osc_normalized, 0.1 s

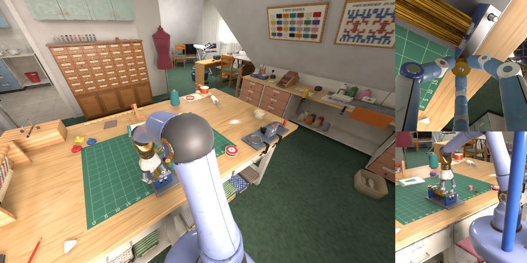R 482 59 108, 0 -1 -100, -100 -3 0, 20, tips 0 -17 146, 16 8 146, -16 9 146. Camera 15 106 689, 68 -42 -60, -52 -85 0

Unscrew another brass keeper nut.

[0.000, 0.004, 0.005, 0.008, -0.008, 0.016, 0.93, 0.000, 0.000, 0.000, 0.000, 0.000, 0.000, 0.000, 0.000, 0.000]
